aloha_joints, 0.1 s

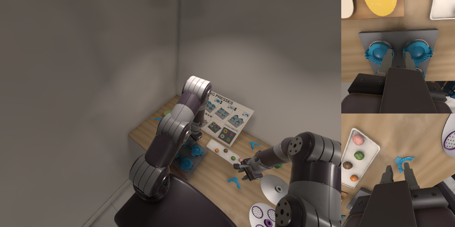R joints -11 53 9 103 2 14 49, 440 -112 87, 0 1 -100, -64 -77 -1, 30. L joints 6 62 -8 115 -1 11 -18, 434 231 88, 0 0 -100, -23 -97 0, 30. Torso joints 805. Base. Camera 3 51 878, 50 42 -76, 65 -76 0
[0.110, 1.076, -0.147, 2.015, -0.019, 0.198, -0.319, 0.32, -0.194, 0.929, 0.165, 1.798, 0.027, 0.244, 0.859, 0.32, 0.805, 0.000, 0.000, 0.000]

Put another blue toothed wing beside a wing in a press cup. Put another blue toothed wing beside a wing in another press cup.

[0.068, 1.095, -0.154, 1.960, 0.006, 0.241, -0.063, 0.32, -0.023, 0.933, 0.170, 1.782, 0.004, 0.255, 0.797, 0.32, 0.805, 0.000, 0.000, 0.000]
